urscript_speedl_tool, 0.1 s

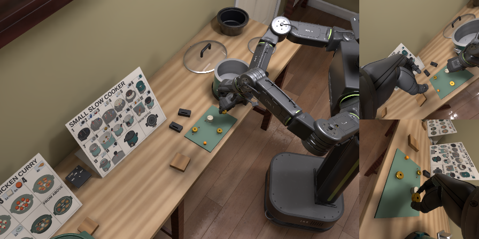R 203 1325 1046, -12 96 23, -90 -1 -43, 12, tips 13 22 104, 13 55 105, 6 38 53, -8 34 48, -18 34 43. L 184 1080 927, 1 100 1, 76 0 -65, 20, tips 13 -17 104, 13 -62 105, 6 -37 62, -9 -34 55, -19 -34 49. Base. Camera 1399, 0 80 60, 100 0 0

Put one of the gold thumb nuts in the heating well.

speedl(in_tool([-0.186, -0.079, -0.133, -0.15, 0.00, -0.50]), a=5) # right
rq_move(255) # right
set_thumb([0.000, 0.000, 0.000]) # right
set_index([0.000, 0.000, 0.000]) # right
set_middle([0.000, 0.000, 0.000]) # right
set_ring([0.000, 0.000, 0.000]) # right
set_little([0.000, 0.000, 0.000]) # right
speedl(in_tool([0.000, 0.000, 0.000, 0.00, 0.00, 0.00]), a=5) # left
rq_move(193) # left
set_thumb([0.000, 0.000, 0.000]) # left
set_index([0.000, 0.000, 0.000]) # left
set_middle([0.000, 0.000, 0.000]) # left
set_ring([0.000, 0.000, 0.000]) # left
set_little([0.000, 0.000, 0.000]) # left
set_base([0.000, 0.000, 0.00])
